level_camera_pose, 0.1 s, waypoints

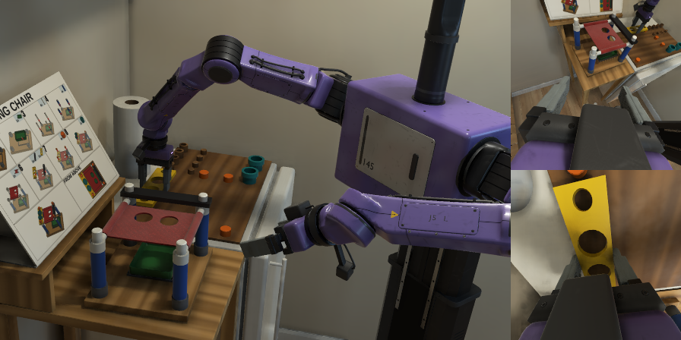R -226 836 1567, 0 100 0, 98 0 -18, 60. L 67 595 941, -61 58 55, 67 0 75, 94. Base. Camera 1735, 3 44 90, 100 -7 0
R443709642500600500598500482060 L517649485439558555567500575094 B500500500

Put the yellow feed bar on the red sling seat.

R447692637500600500600500502050 L517649485439557554566500575094
